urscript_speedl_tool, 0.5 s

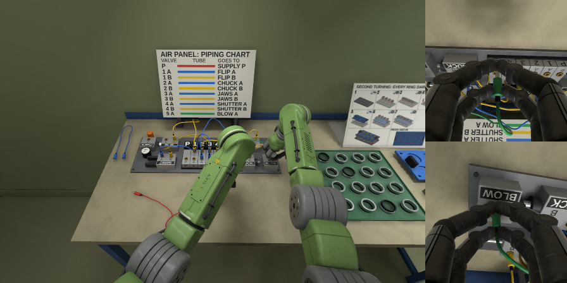R 252 666 567, -4 98 20, -98 0 -18, 0, tips 18 -5 145, 18 5 145, -18 8 146, -18 -8 147. L 55 602 459, -1 90 43, -100 -1 0, 0, tips 18 6 146, 18 -7 146, -18 -9 147, -18 15 147. Base. Head 0 46. Camera 749, 0 72 70, 100 0 0

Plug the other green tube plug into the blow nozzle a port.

speedl(in_tool([0.000, -0.001, 0.002, 0.00, 0.00, 0.00]), a=5) # right
rq_move(215) # right
set_thumb([0.000, -0.073, 0.033]) # right
set_index([0.000, 0.093, 0.051]) # right
set_middle([0.000, 0.096, 0.050]) # right
set_ring([0.000, -0.101, 0.050]) # right
speedl(in_tool([0.000, 0.000, -0.001, 0.00, 0.00, 0.00]), a=5) # left
rq_move(254) # left
set_thumb([0.000, 0.000, 0.000]) # left
set_index([0.000, 0.000, 0.000]) # left
set_middle([0.000, 0.000, 0.000]) # left
set_ring([0.000, 0.000, 0.000]) # left
set_base([0.000, 0.000, 0.000])
set_head([0.00, 0.00])
